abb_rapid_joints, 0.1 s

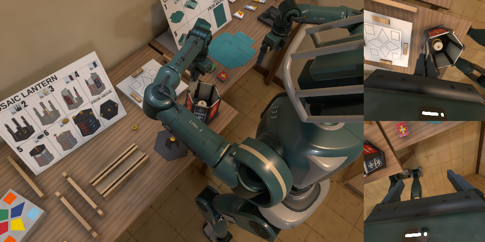R joints 101 74 -89 127 -80 98 -126, 342 -293 233, 0 0 -100, 0 -100 0, 110. L joints 97 11 -95 82 97 -87 -14, 474 -8 187, 0 0 -100, -100 -9 0, 5. Torso joints 381. Base. Camera 18 544 1039, 34 -38 -86, -67 -74 6
T_ROB_R: MoveAbsJ [101.3,74.0,-88.7,127.4,-80.1,97.7,-125.9], vmax, fine, tool0;
T_ROB_R: g_MoveTo 110.0;
T_ROB_L: MoveAbsJ [96.6,11.0,-95.4,82.3,96.8,-86.7,-14.0], vmax, fine, tool0;
T_ROB_L: g_MoveTo 4.7;
Set_torso [380.9];
Set_base [0.0,0.0,0.0];

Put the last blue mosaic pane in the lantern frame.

T_ROB_L: MoveAbsJ [96.1,10.8,-95.8,82.0,96.4,-86.2,-14.1], vmax, fine, tool0;
T_ROB_L: g_MoveTo 0.3;
Set_base [-0.1,0.0,0.0];
